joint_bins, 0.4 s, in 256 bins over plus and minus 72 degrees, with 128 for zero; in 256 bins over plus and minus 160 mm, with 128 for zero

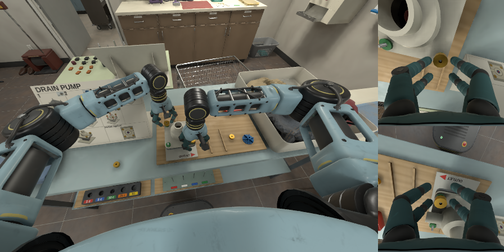R joints 83 34 -92 120 82 -88 -18, 365 -69 118, 0 -1 -100, -24 97 -1, 34, tips 19 -25 131, 19 25 131, -19 25 131, -19 -25 131. L joints 78 19 -82 82 79 -92 -15, 505 44 118, 0 0 -100, -24 97 0, 33, tips 19 25 131, 19 -25 131, -19 -24 131, -19 24 131. Torso joints 713. Base. Head -9 54. Camera 126 -11 583, 57 -9 -82, -15 -99 0

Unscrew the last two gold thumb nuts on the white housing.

127 127 129 128 127 128 144 79 128 128 128 128 128 128 128 128 128 128 128 128 129 127 127 127 129 128 112 77 128 128 128 128 128 128 128 127 128 128 128 128 128 128 128 128 128 128
